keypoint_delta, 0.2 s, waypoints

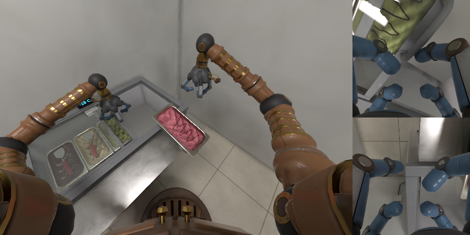R 131 486 590, 0 100 0, -100 0 -2, 46, tips 0 -31 177, 34 0 132, 0 34 132, -34 0 132. L -395 632 515, 0 100 0, -61 0 79, 36, tips 0 21 169, 34 0 132, 0 -34 132, -34 0 132. Head -1 51. Camera 1544, 0 78 63, 100 0 0

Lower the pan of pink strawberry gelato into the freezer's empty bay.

R500500498500499500500500501t500500500i500500500m500500500r499500500 L500500500497500504502500496t500504501i500500500m500500500r500500500
